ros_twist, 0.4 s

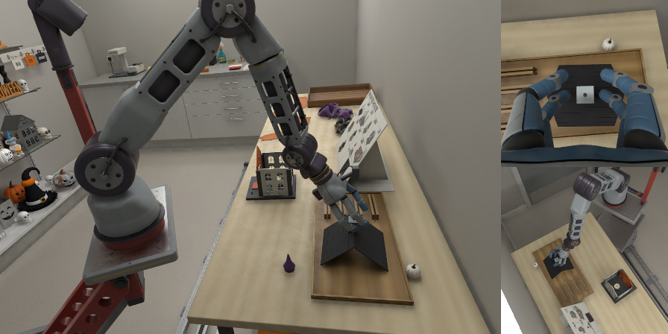R 772 -102 125, 51 -29 -81, -50 -87 0, 48, tips 19 -32 147, 18 32 147, -18 32 147, -18 -32 147. Base. Camera 358 -757 702, 18 87 -46, 96 -26 -12

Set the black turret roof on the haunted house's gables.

twist: {linear: {x: 0.000, y: -0.001, z: -0.016}, angular: {x: 0.00, y: 0.00, z: 0.00}}
gripper: {position: 0.048}
thumb: {thumb_x: 0.000, thumb_y: 0.000, thumb_z: 0.000}
index: {index_x: 0.000, index_y: 0.000, index_z: 0.000}
middle: {middle_x: 0.000, middle_y: 0.000, middle_z: 0.000}
ring: {ring_x: 0.000, ring_y: 0.000, ring_z: 0.000}
cmd_vel: {linear: {x: 0.000, y: 0.000}, angular: {z: 0.000}}
